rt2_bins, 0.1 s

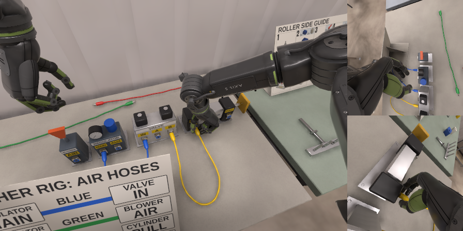R 446 -99 55, -15 28 -95, 24 -92 -31, 18, tips 13 28 125, 23 61 125, 3 62 126, -10 43 56, -22 41 51. L 374 239 330, 36 -29 -89, 70 -55 46, 26, tips 15 -26 124, 24 -67 125, 6 -67 125, -10 -40 66, -21 -39 59. Base. Camera 99 0 600, 61 -1 -80, -2 -100 0

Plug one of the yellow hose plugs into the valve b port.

0 124 127 128 128 128 128 195 128 129 128 129 128 128 129 127 128 127 130 129 127 129 127 128 128 128 128 128 128 187 128 128 128 128 128 128 128 128 128 128 128 128 128 128 128 128 128 128
